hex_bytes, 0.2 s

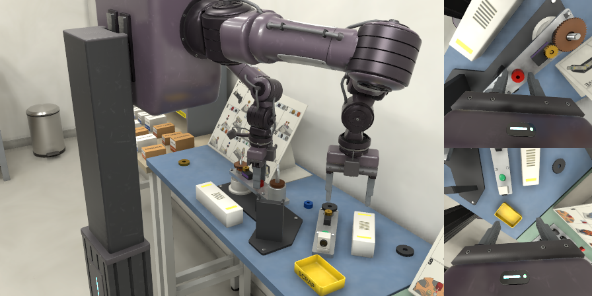R 289 565 996, 0 100 0, 96 0 -27, 78. L 108 684 1314, 0 100 0, 36 0 93, 42. Base. Camera 772, 0 40 92, 100 1 0

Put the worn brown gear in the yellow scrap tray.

8247D87FF8038007F24B97FC8007B38008008009E8800800800
